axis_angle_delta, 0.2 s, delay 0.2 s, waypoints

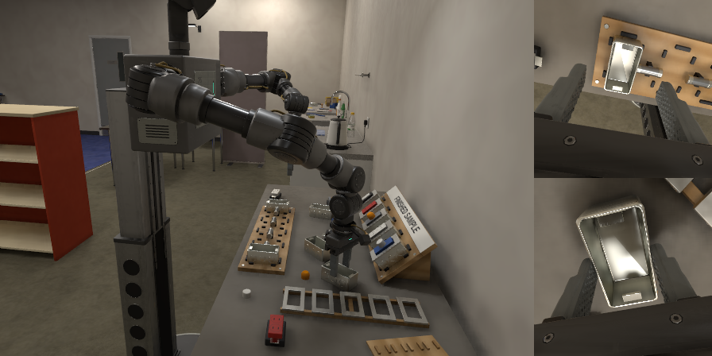R 587 -144 47, 0 0 -100, -60 -80 0, 53. L 385 365 205, 0 0 -100, 2 -100 0, 70. Base. Camera 500 -1132 619, -14 95 -29, 99 15 2

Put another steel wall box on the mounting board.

right position: -2.0 1.3 4.3; gripper: 4.2
left position: 0.0 0.0 0.0; rotation: 0.52 -0.86 -0.05 0.3
base: 0.0 0.0 0.0
